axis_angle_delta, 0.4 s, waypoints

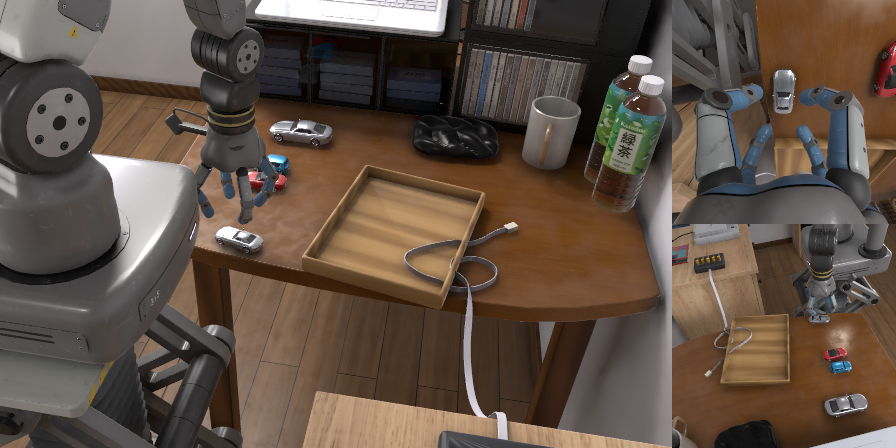R 140 240 789, 0 0 -100, 84 55 0, 56, tips 0 -38 122, 31 0 121, 0 31 121, -31 0 121. Camera 389 -525 1366, -11 79 -61, 99 17 4

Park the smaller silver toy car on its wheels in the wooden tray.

position: 0.1 -0.2 -1.0; rotation: -0.02 -0.01 -1.00 2.2; gripper: 6.9; thumb: 0.0 -0.3 0.1; index: 1.1 0.0 0.2; middle: 0.0 1.1 0.2; ring: -1.1 0.0 0.2
